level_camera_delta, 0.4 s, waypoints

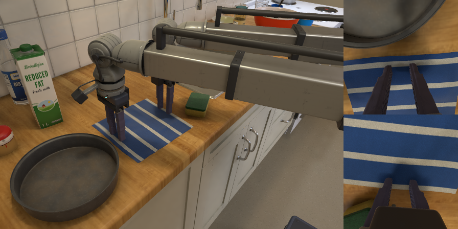R -10 462 665, 0 100 1, -72 0 70, 28. L -137 463 537, 0 100 0, -73 0 69, 28. Camera 1398, 2 59 81, 100 -3 0

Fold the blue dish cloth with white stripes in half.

R500513500500500500500 L500513500
